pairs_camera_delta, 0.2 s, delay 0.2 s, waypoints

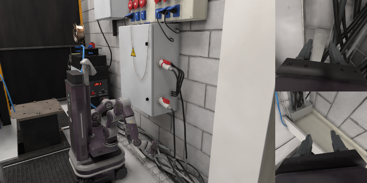R 198 441 1413, 91 40 5, 33 -81 48, 56. L -65 563 2230, 20 91 37, 86 -34 38, 51. Camera 1271, -2 -96 -28

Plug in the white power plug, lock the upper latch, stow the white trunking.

R: position x=+0 y=+0 z=+0 rotation rx=+0.1 ry=+0.0 rz=+0.1 | L: position x=-24 y=-32 z=-21 rotation rx=+2.9 ry=+0.4 rz=-5.1
